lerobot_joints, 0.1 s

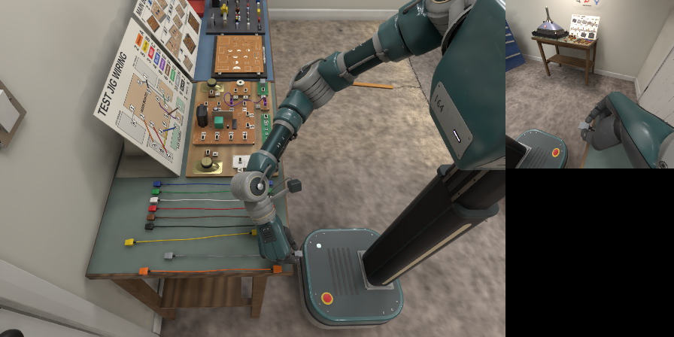R joints 39 18 -74 80 -89 65 145, 329 110 797, -53 0 -85, 0 100 0, 4, tips 15 33 124, 16 60 125, 6 45 64, -10 42 57, -21 41 52. Torso joints 780. Base. Camera 455 369 1550, -3 -57 -82, -100 3 1
{"j1.pos": 39.1, "j2.pos": 18.5, "j3.pos": -73.9, "j4.pos": 80.4, "j5.pos": -89.3, "j6.pos": 65.1, "j7.pos": 145.1, "grip.pos": 4, "thumb_x.pos": 15.1, "thumb_y.pos": 33.1, "thumb_z.pos": 124.1, "index_x.pos": 15.7, "index_y.pos": 59.7, "index_z.pos": 125.2, "middle_x.pos": 6.4, "middle_y.pos": 45.0, "middle_z.pos": 63.6, "ring_x.pos": -10.3, "ring_y.pos": 41.7, "ring_z.pos": 56.8, "little_x.pos": -21.4, "little_y.pos": 41.0, "little_z.pos": 51.7, "t1.pos": 780.1, "forward.pos": 0.0, "left.pos": 0.0, "turn_left.pos": 0.0}

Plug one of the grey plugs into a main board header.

{"j1.pos": 38.2, "j2.pos": 19.8, "j3.pos": -75.0, "j4.pos": 83.8, "j5.pos": -92.5, "j6.pos": 62.4, "j7.pos": 146.4, "grip.pos": 0, "thumb_x.pos": 15.8, "thumb_y.pos": 40.2, "thumb_z.pos": 121.7, "index_x.pos": 16.7, "index_y.pos": 53.1, "index_z.pos": 123.2, "middle_x.pos": 6.3, "middle_y.pos": 44.9, "middle_z.pos": 63.4, "ring_x.pos": -10.1, "ring_y.pos": 41.6, "ring_z.pos": 57.0, "little_x.pos": -20.8, "little_y.pos": 40.6, "little_z.pos": 52.4, "t1.pos": 780.1, "forward.pos": 0.0, "left.pos": 0.1, "turn_left.pos": 0.0}
